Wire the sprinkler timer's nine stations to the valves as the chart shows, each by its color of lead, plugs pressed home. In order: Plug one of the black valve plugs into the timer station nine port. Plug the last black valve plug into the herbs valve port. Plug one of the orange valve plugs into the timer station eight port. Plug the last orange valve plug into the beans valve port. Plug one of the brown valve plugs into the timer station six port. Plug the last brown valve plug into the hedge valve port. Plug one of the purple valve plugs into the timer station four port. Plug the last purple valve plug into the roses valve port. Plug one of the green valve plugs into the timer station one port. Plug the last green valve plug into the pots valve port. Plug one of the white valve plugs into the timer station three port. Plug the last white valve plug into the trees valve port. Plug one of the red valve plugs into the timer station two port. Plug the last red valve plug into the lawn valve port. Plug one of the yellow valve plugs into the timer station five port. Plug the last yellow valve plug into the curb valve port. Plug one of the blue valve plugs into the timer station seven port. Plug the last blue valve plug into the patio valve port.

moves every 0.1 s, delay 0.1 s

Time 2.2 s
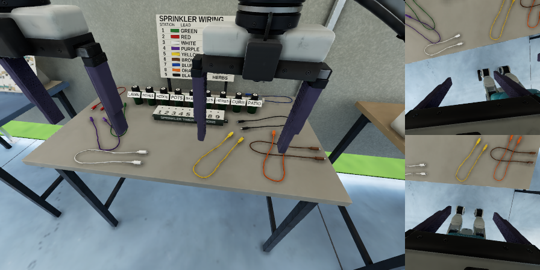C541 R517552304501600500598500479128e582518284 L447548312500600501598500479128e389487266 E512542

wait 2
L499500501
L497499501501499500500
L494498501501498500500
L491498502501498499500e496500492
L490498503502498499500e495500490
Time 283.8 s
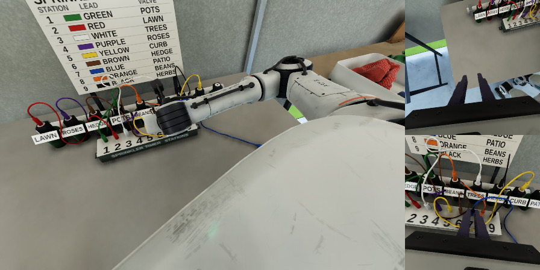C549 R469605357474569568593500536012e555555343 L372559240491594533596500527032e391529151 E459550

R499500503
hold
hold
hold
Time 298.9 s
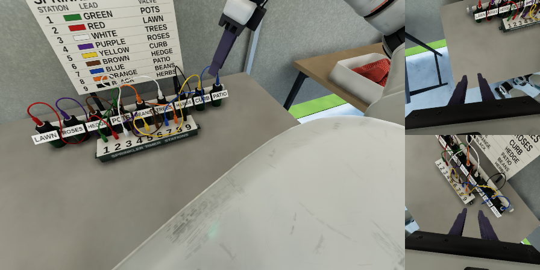C549 R510559360469594514539499592035e596526329 L372559240491594533596500527032e391529151 E459550

hold
hold
hold
hold
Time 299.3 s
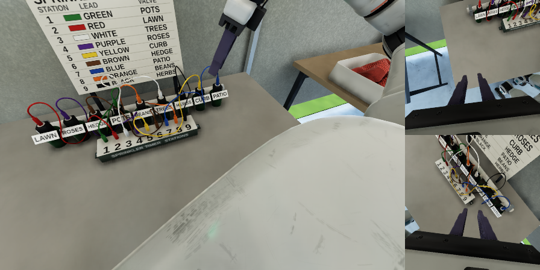C549 R510559360469594514539499592032e596526329 L372559240491594533596500527032e391529151 E459550

hold
hold
hold
hold
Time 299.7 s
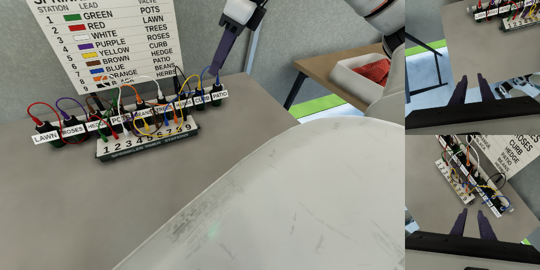C549 R510559360469594514539499592032e596526329 L372559240491594533596500527032e391529151 E459550

done
